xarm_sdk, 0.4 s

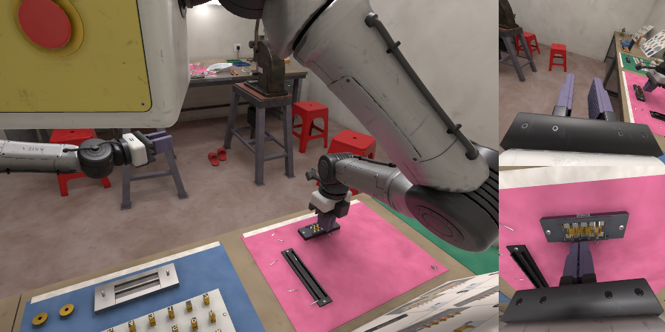R 204 -468 48, 0 0 -100, 43 -90 0, 1. L 371 -43 221, 56 -83 0, -83 -56 0, 24. Base. Camera -339 -189 554, 86 -11 -51, -10 -99 3
right.set_servo_cartesian([204.0, -467.9, 48.1, -179.9, 0.0, 25.2])
right.set_gripper_position(6)
left.set_servo_cartesian([371.2, -43.0, 220.7, -63.8, -89.9, -172.4])
left.set_gripper_position(213)
base.move(0.0, 0.0, 0.0)

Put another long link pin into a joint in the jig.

right.set_servo_cartesian([239.7, -469.9, 42.8, -179.9, 0.0, 18.7])
right.set_gripper_position(0)
left.set_servo_cartesian([371.4, -43.0, 221.0, -69.4, -89.9, -166.9])
